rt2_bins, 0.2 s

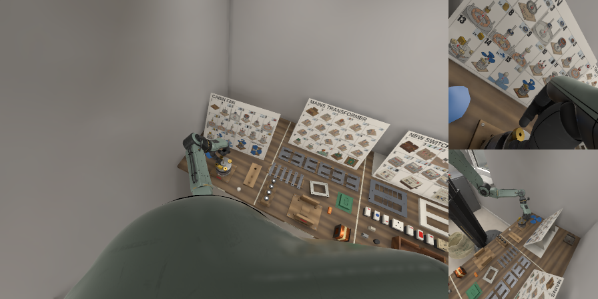R 607 -161 107, -23 -16 -96, 49 -87 2, 13, tips 21 34 149, 20 80 150, 8 50 87, -13 48 79. Base. Head -17 57. Camera 97 -20 1001, 52 -16 -84, -30 -95 0

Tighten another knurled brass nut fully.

0 128 128 127 128 127 172 227 128 128 128 128 127 129 128 129 129 128 128 128 128 128 128 128 128
